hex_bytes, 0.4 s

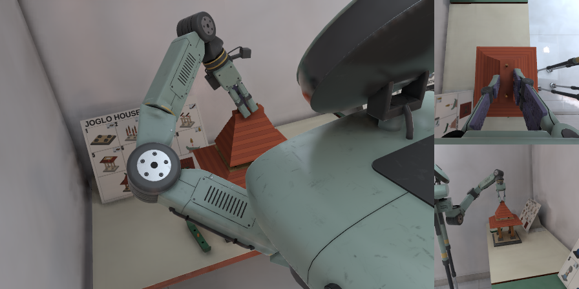R 37 405 831, 42 90 13, 30 0 -95, 25. Base. Camera 768, -5 53 85, 99 10 0

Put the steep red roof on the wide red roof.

7FA80082980C7EF806FFF800800800
